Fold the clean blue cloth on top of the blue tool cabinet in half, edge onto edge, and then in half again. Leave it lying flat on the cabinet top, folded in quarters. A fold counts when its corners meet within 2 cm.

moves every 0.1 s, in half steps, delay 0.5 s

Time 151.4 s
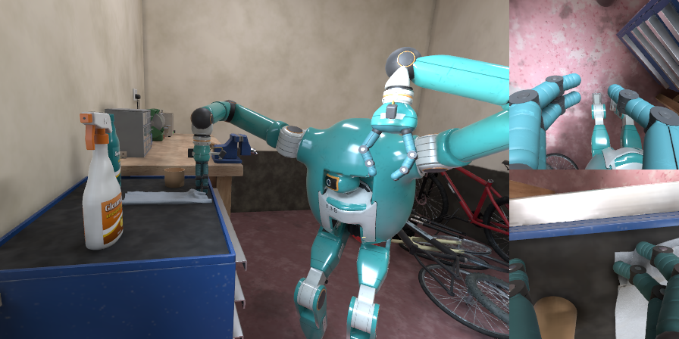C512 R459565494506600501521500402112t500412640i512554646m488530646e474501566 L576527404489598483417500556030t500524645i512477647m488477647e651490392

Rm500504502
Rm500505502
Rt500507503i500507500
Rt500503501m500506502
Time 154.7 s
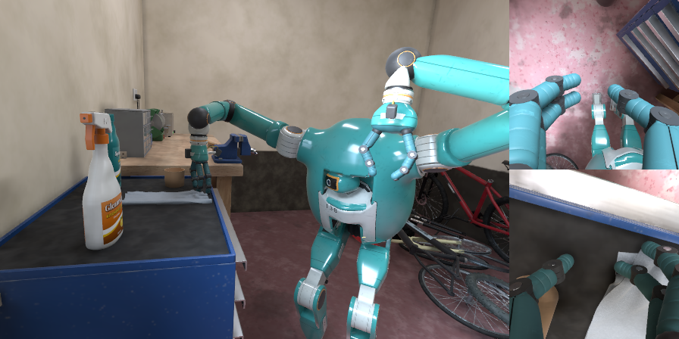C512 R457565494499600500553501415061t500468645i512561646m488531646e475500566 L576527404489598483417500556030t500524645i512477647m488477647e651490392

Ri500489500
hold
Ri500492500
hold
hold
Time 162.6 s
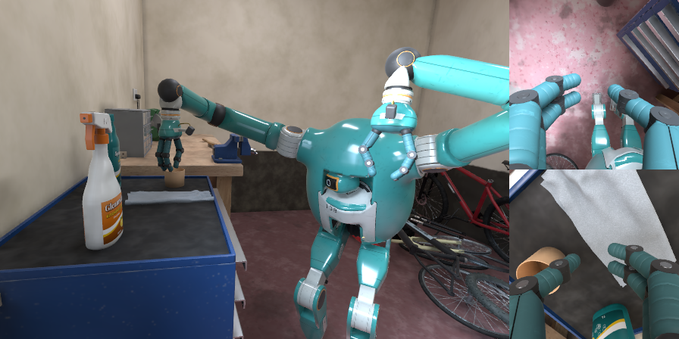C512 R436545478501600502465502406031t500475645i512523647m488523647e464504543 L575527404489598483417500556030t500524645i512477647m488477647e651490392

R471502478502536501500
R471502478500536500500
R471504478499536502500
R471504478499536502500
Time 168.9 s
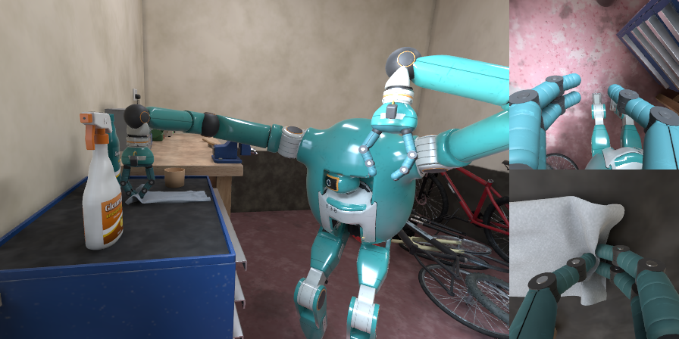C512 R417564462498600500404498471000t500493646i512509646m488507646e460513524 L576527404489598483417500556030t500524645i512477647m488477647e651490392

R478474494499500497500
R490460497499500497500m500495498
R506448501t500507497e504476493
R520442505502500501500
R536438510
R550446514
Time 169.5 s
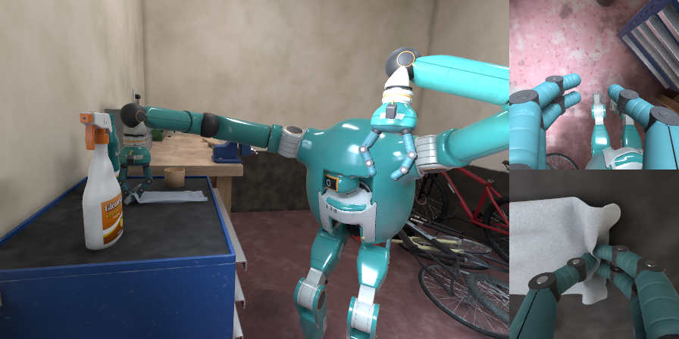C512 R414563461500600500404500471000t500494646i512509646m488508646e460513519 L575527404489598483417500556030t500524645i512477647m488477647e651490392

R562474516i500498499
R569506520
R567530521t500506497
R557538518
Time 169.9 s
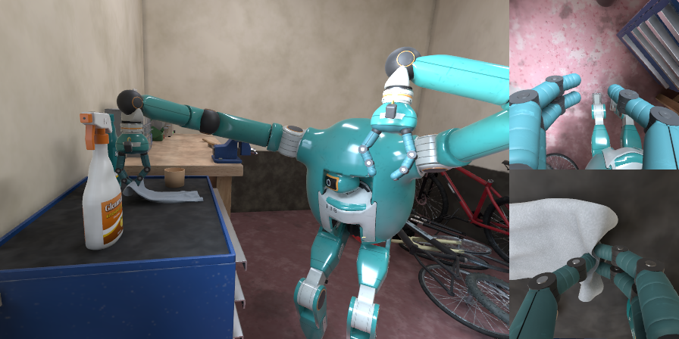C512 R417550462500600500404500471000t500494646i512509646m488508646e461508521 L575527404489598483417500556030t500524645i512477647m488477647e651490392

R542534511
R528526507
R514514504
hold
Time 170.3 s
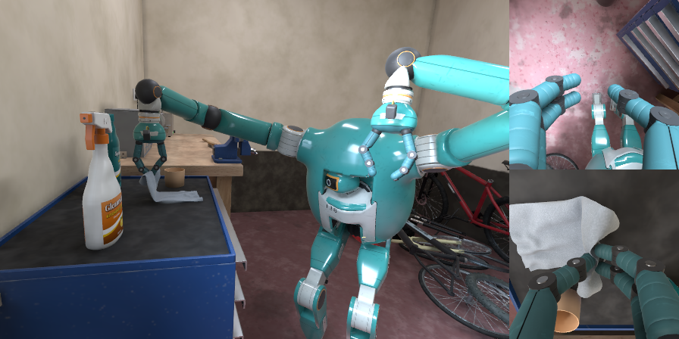C512 R430548466499600500404499471000t500494646i512509646m488508646e461507533 L575527404489598483417500556030t500524645i512477647m488477647e651490392

hold
hold
hold
R511508502500498500500
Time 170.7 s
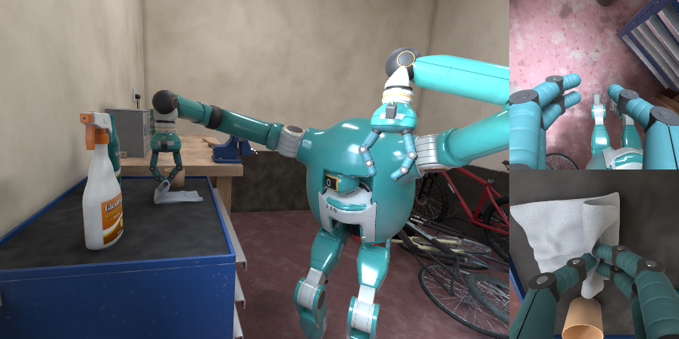C512 R438555468500600500404500471000t500494646i512509646m488508646e462507538 L575527404489598483417500556030t500524645i512477647m488477647e651490392

R522514506500496500500
R528518507500496500500
R531518507500496500500
R533520508501494498500
R531520507501494498500
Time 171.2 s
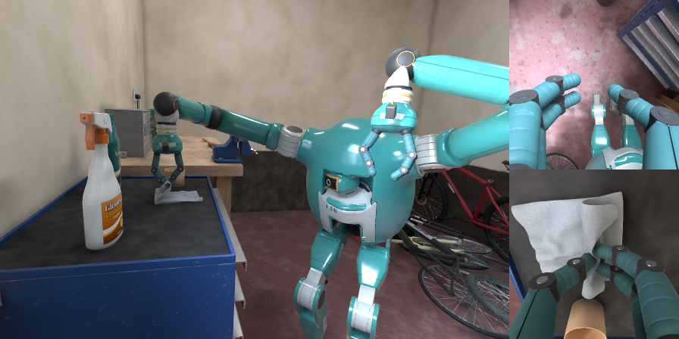C512 R439555468500600500404500471000t500494646i512509646m488508646e462507539 L575527404489598483417500556030t500524645i512477647m488477647e651490392

R526518506
R522514506500496500500
R514508504
hold
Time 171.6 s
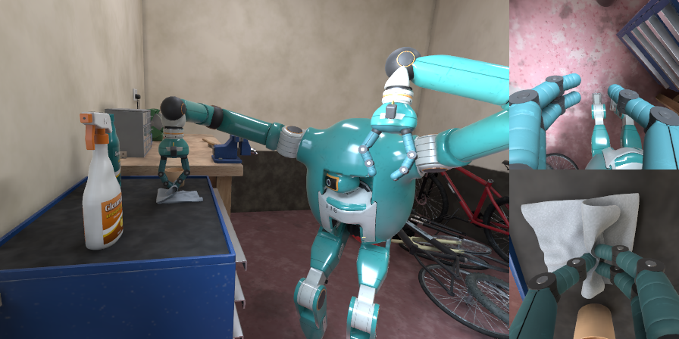C512 R445559470500600500406500467000t500494646i512509646m488508646e463507542 L575527404489598483417500556030t500524645i512477647m488477647e651490392

hold
hold
Rt500504498i500499500m500497499
Rt500495499i500505500m500504500
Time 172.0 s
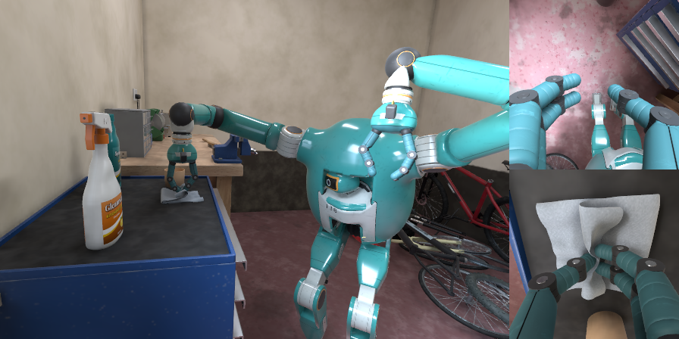C512 R450562471500600500407500464000t500494646i512509646m488508646e463506545 L575527404489598483417500556030t500524645i512477647m488477647e651490392

Rt500486500i500512501m500513500
Rt500483500i500513501m500515500
hold
Ri500505500
hold
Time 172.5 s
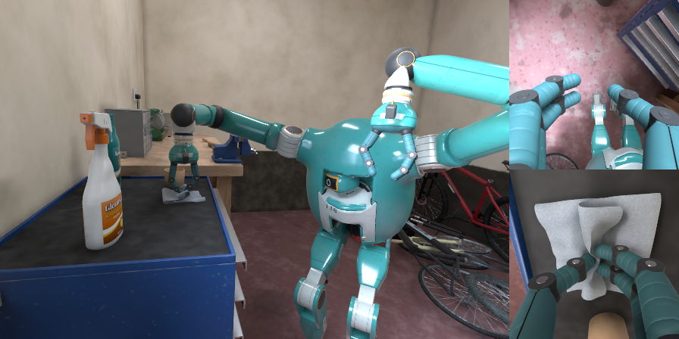C512 R450562471500600500407500464000t500493645i512510646m488508646e463506545 L575527404489598483417500556030t500524645i512477647m488477647e651490392

hold
hold
hold
hold
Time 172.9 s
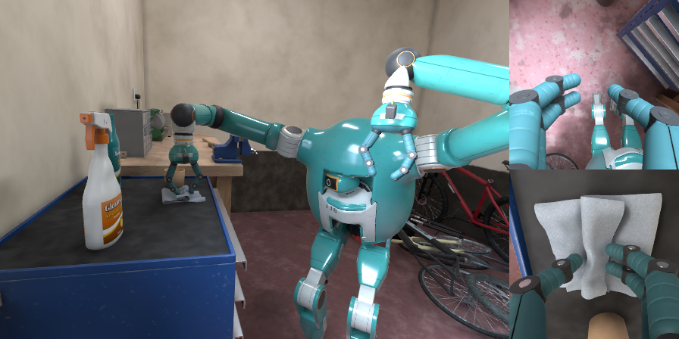C512 R450562471500600500407500464028t500477645i512522647m488522646e463506545 L575527404489598483417500556030t500524645i512477647m488477647e651490392

hold
R508498502
R521496508
R531496511
R536498514
R537498515
R537496513
R531482511
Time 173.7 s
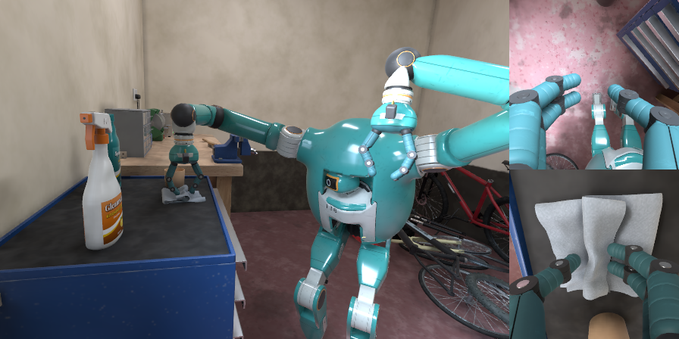C512 R452562472500600501407501464030t500476645i512523647m488523646e464506546 L575527404489598483417500556030t500524645i512477647m488477647e651490392

R519464507
R512450507
R511448509
R515446518
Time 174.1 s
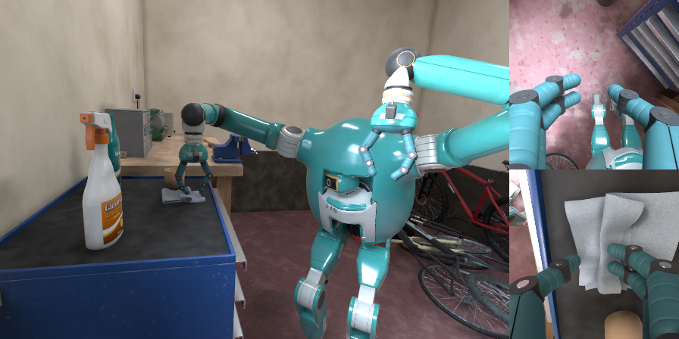C512 R459561475500600500407500464030t500476645i512523647m488523646e465504549 L575527404489598483417500556030t500524645i512477647m488477647e651490392

R522446534
R527446544
R529446550
R524454545e515498530
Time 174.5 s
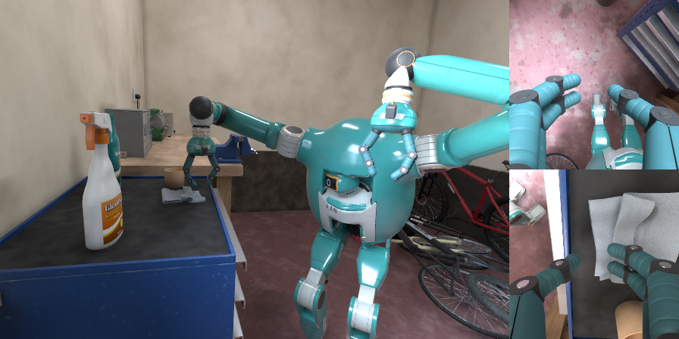C512 R463552477500600500406500465030t500476645i512523647m488523646e466503551 L575527404489598483417500556030t500524645i512477647m488477647e651490392

R517466534
R512478519
R505492508
hold
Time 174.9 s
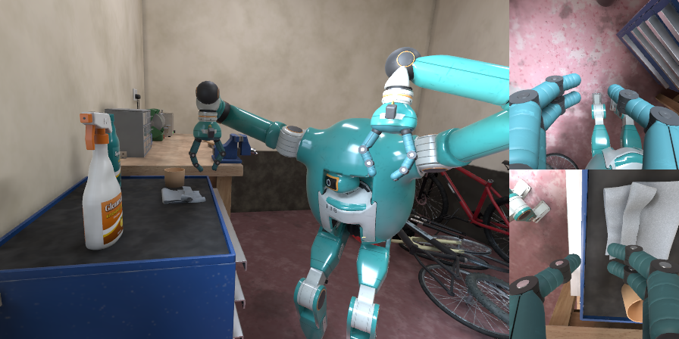C512 R468542484500600500406500465030t500476645i512523647m488523646e470500558 L575527404489598483417500556030t500524645i512477647m488477647e651490392

hold
R489512491t500493500i500507500m500507500
R475524480
R459540466
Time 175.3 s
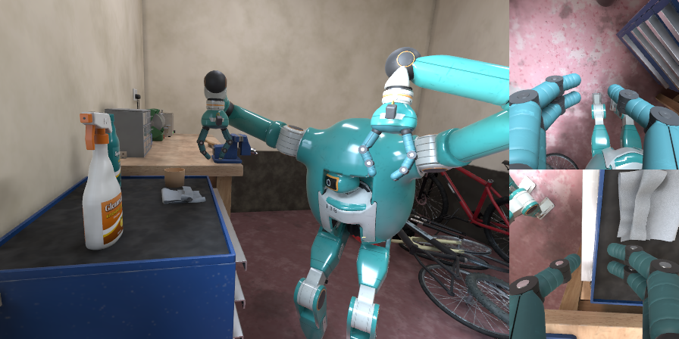C512 R471535490500600500406500465030t500476645i512523647m488523646e471501561 L575527404489598483417500556030t500524645i512477647m488477647e651490392

R448550458499500502500
R442556453
R443558454
R453556462
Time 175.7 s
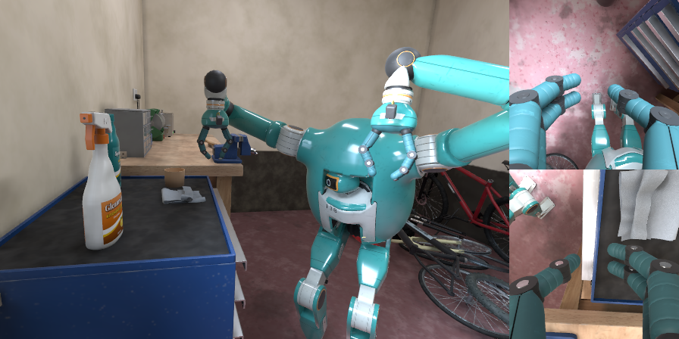C512 R470537489500600500406501465036t500472645i512526647m488526646e471501560 L576527404489598483417500556030t500524645i512477647m488477647e651490392

R464550471
R479544485
R493540496
R500536500
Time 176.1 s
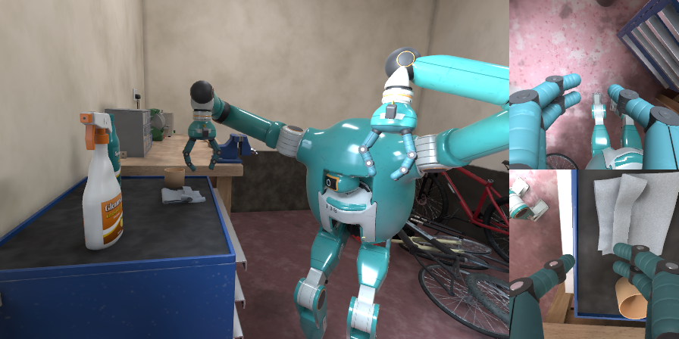C512 R459547480500600501406501465043t500469645i512530647m488530646e467503552 L575527404489598483417500556030t500524645i512477647m488477647e651490392

R500528500
R500516500
hold
hold
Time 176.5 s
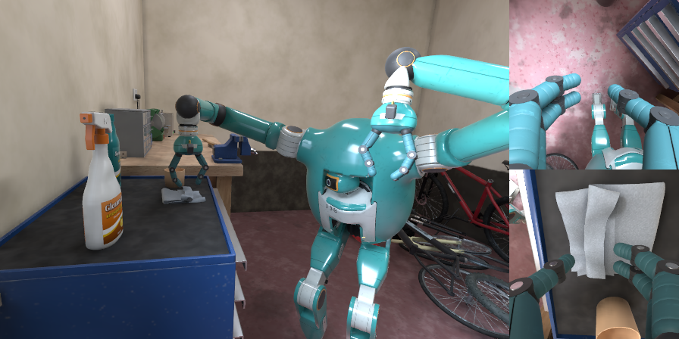C512 R452558475500600500407500465043t500469645i512530647m488530646e465505548 L575527404489598483417500556030t500524645i512477647m488477647e651490392

hold
R500498500t500505500i500495500m500495500
R503498499
R504498500t500505500i500495500
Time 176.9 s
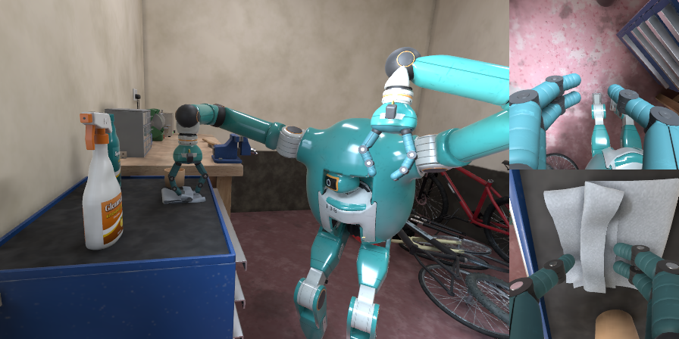C512 R452563475500600500407500464043t500469645i512530647m488530646e465505549 L575527404489598483417500556030t500524645i512477647m488477647e651490392

R503498502t500505500i500495500m500496500
R503498502t500505500i500495500m500496500
Rt500505500i500495500m500496500
R502500501t500505500i500495500m500496500
R503500502t500505500i500495500m500496500
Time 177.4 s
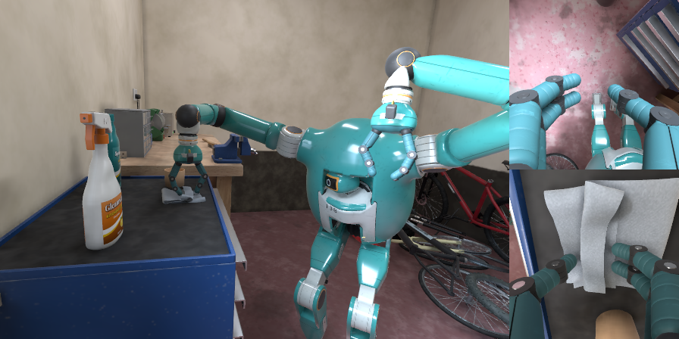C512 R452563475500600500407500464035t500473645i512526647m488526646e465505549 L575527404489598483417500556030t500524645i512477647m488477647e651490392

Rt500505500i500495500m500496500
R504500500t500505500i500495500m500496500
Rt500505500i500495500m500496500
R502500501499500502500t500505500i500495500m500496500
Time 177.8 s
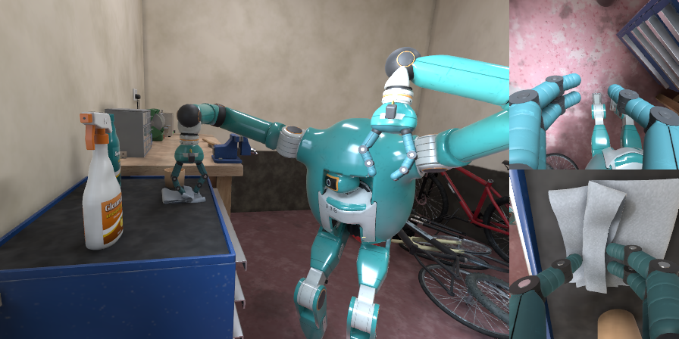C512 R453563475500600500407500464023t500480645i512520647m488521646e465505549 L575527404489598483417500556030t500524645i512477647m488477647e651490392

R503500502t500505500i500495500m500496500
Rt500505500i500495500m500496500
R503500502t500505500i500494500m500496500
Rt500505500i500494500m500496500
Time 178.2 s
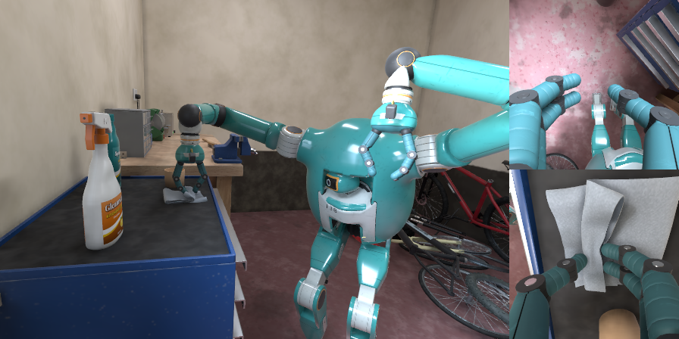C512 R454563475500600500407500464013t500485645i512515647m488517646e465505549 L575527404489598483417500556030t500524645i512477647m488477647e651490392

R503500502t500505500i500494500m500496500
Rt500505500i500494499m500495500
R503500499499500502500t500505500i500494499m500495500
Rm500495500
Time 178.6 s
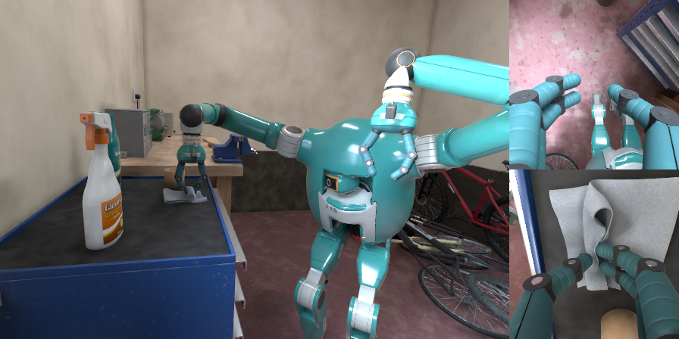C512 R455563476499600500407499464001t500492645i512508647m488512646e466504550 L575527404489598483417500556030t500524645i512477647m488477647e651490392

Rt500502499m500495500
Ri500496498m500494500
Rt500506497i500494497m500498499
Rt500509496i500492497m500497498
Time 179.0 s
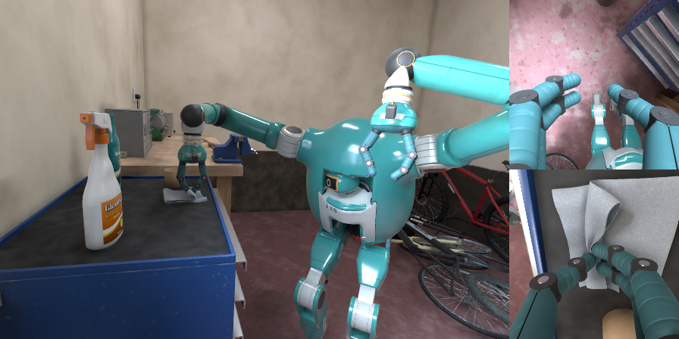C512 R455563476499600500407499464000t500494647i512506648m488508647e466504551 L575527404489598483417500556030t500524645i512477647m488477647e651490392

Rt500512495i500490496m500496497
Rt500512494i500489495m500495497
hold
hold
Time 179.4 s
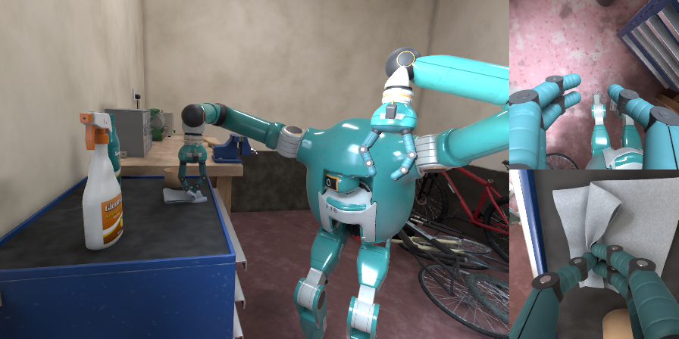C512 R455563476498600499407498464000t500494647i512505648m488503647e466504551 L575527404489598483417500556030t500524645i512477647m488477647e651490392

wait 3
R496500500
R494500499t500504497i500496497m500500499
R494500499t500486501i500513500m500513501
R493500496t500472501i500527500m500526501
R493498496t500468501i500525500m500530501
R494498499t500478499i500520499m500521500
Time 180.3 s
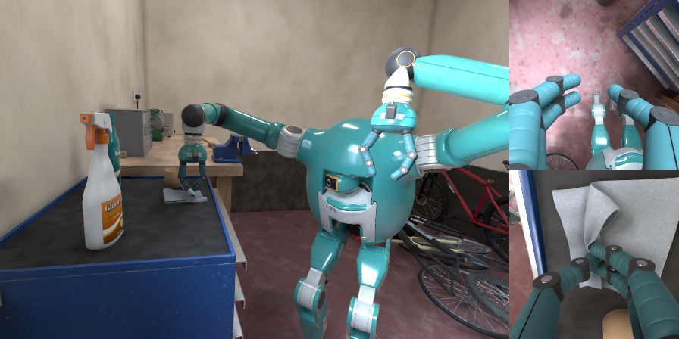C512 R455563476498600499407498464000t500498646i512504648m488504646e466504551 L575527404489598483417500556030t500524645i512477647m488477647e651490392

R494494499t500489499i500512499
R494490499501500498500
R495484497
R496480500501500498500
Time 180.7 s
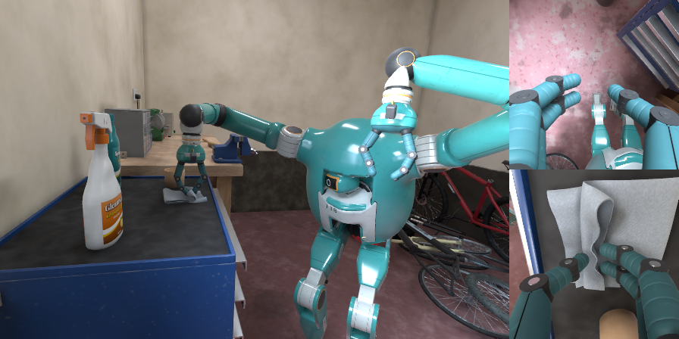C512 R454562475498600499407498464033t500474647i512524648m488525647e465505550 L575527404489598483417500556030t500524645i512477647m488477647e651490392

R493482508501500498500
R491486515
R491494518
R493500519
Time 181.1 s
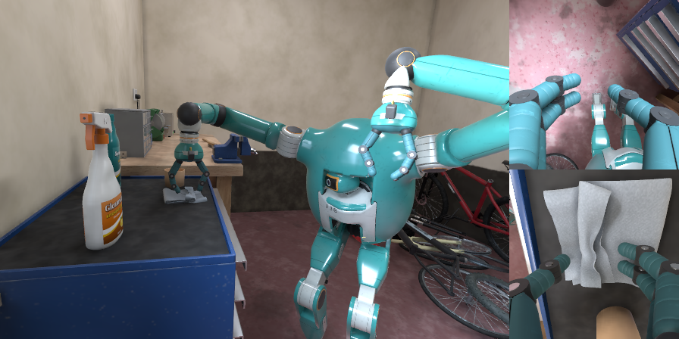C512 R452560475499600500407499464055t500463646i512536647m488536647e465505549 L575527404489598483417500556030t500524645i512477647m488477647e651490392

R496502514
hold
hold
hold
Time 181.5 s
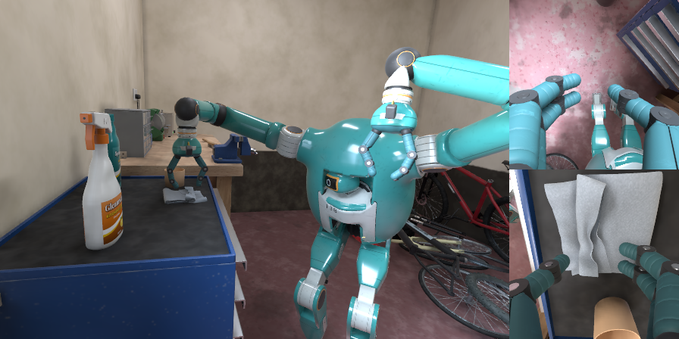C512 R450557478500600500407500465055t500463646i512536647m488536647e466504551 L575527404489598483417500556030t500524645i512477647m488477647e651490392

R500514500498500503500
R502526501498500508500
R502528501499500506500
R503524499498500503500
R502522501
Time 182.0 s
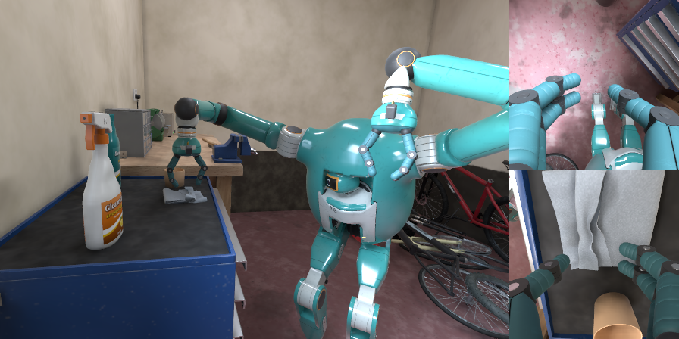C512 R450558479500600500407500464055t500463646i512536647m488536647e467504552 L575527404489598483417500556030t500524645i512477647m488477647e651490392

R500518500499500502500
R500510500
hold
hold
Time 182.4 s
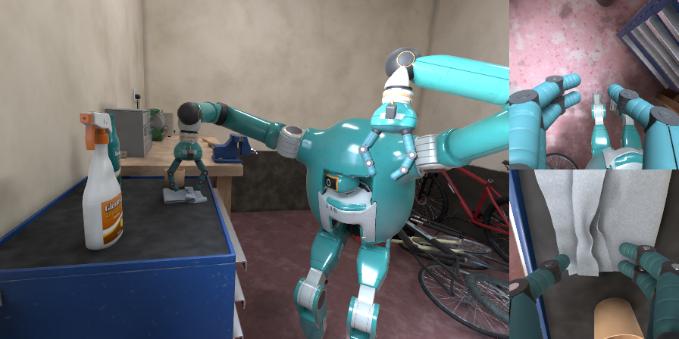C512 R450562479496600499407496464055t500463646i512536647m488536647e467503554 L575527404489598483417500556030t500524645i512477647m488477647e651490392

R494508499t500495500i500504500m500504500
R490508497t500487500i500510500m500512499
R490508497t500486500m500513499
R492508498t500487500i500507500m500512499
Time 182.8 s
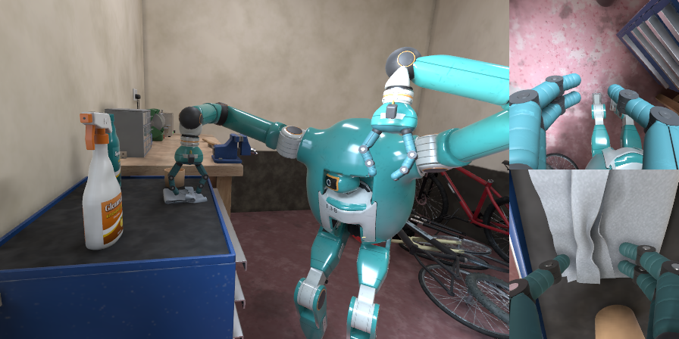C512 R451564479495600498407495464055t500463645i512536647m488536647e467503554 L576527404488598483417500556030t500524645i512477647m488477647e651490392

R494508499t500490500m500504500
R494506499m500499500
Rm500497501
Rt500499501i500499500m500498501
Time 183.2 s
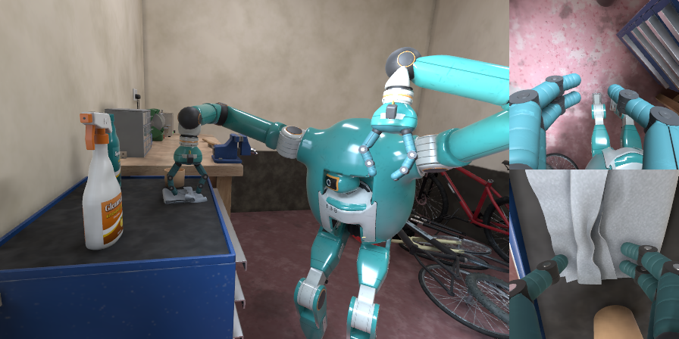C512 R449565479496600498407495465067t500458645i512542647m488542647e467504553 L576527404489598483417500556030t500524645i512477647m488477647e651490392

Rt500506501i500496500m500497500
Rt500509501i500495500m500495500
Rt500509500
Rt500508500i500497500
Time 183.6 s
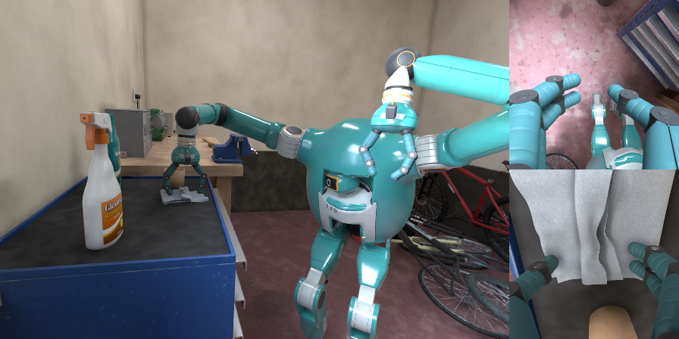C512 R448565478496600498407496465081t500449645i512546647m488548646e466504552 L576527404489598483417500556030t500524645i512477647m488477647e651490392

Rt500505500
Rt500504500i500498500m500498500
Ri500498500
Rm500498500
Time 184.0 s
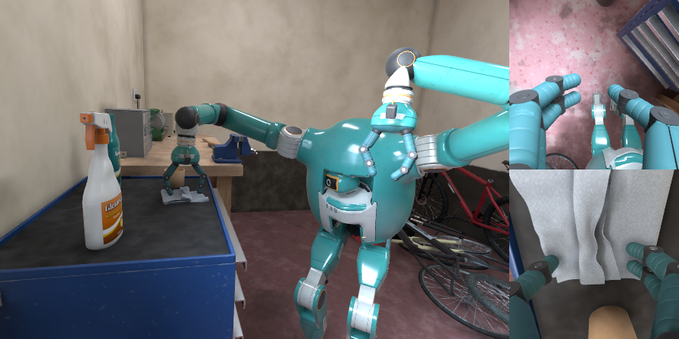C512 R448565478496600498407496464072t500453645i512542647m488544647e466504552 L576527404489598483417500556030t500524645i512477647m488477647e651490392

hold
hold
R497496501502500497500
R498484499505500491500t500502501
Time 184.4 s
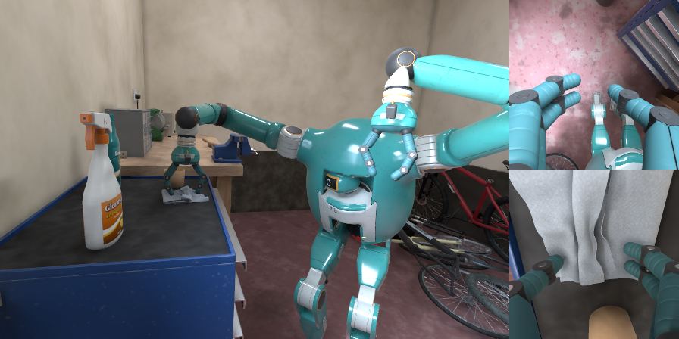C512 R448565478496600498407495464067t500457645i512540647m488542647e467504552 L576527404489598483417500556030t500524645i512477647m488477647e651490392

R500476493506500485500
R500474488506500482500t500496500i500505500m500503500
R500478488505500484500t500494500i500507500m500505500
R501484491504500489500t500495500
R500492496502500492500
Rm500501500
